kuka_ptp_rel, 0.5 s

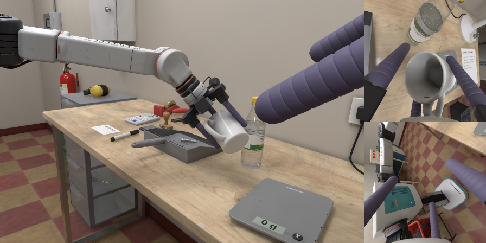R joints 142 78 61 119 130 84 -66, 439 -174 371, -7 82 -57, 98 -6 -21, 116. L joints 97 42 75 75 93 44 36, 847 186 129, 54 -43 -73, 16 -80 59, 90. Torso joints 755. Camera 278 -269 358, 63 72 -28, 76 -65 3

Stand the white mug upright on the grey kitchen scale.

L: PTP_REL {A1 7.01, A2 -8.48, A3 -8.70, A4 5.54, A5 -15.94, A6 1.48, A7 6.59}
L: GRIP(67.6)
